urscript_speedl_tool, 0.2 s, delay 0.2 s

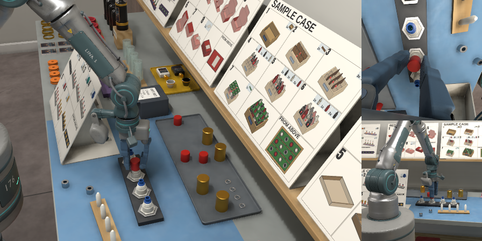R -135 806 1004, 0 100 0, -100 0 4, 29. Base. Camera 881, 1 54 84, 100 -2 0

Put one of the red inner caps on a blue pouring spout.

speedl(in_tool([0.000, 0.000, 0.000, 0.00, 0.00, 0.00]), a=5)
rq_move(255)
set_base([0.000, 0.000, 0.00])
